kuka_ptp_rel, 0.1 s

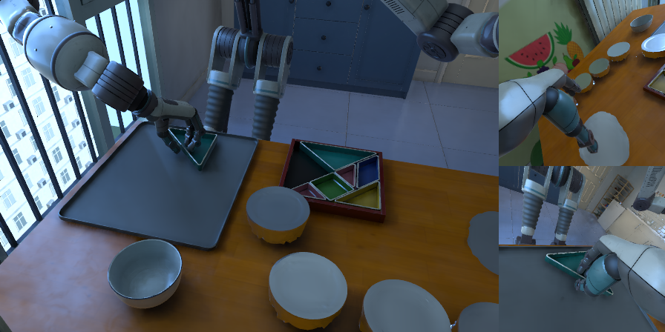R joints 77 36 -93 109 100 -66 -81, 394 8 28, -8 6 -100, -81 57 9, 15, tips 21 40 153, 30 76 155, 6 75 155. L joints -1 48 54 98 73 -86 -34, 420 764 229, 0 0 -100, -98 18 0, 119, tips 21 13 152, 30 -130 154, 6 -130 154. Torso joints 505. Camera 1086 469 596, -74 -29 -62, -38 93 2

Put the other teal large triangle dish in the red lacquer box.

R: GRIP(5.7)
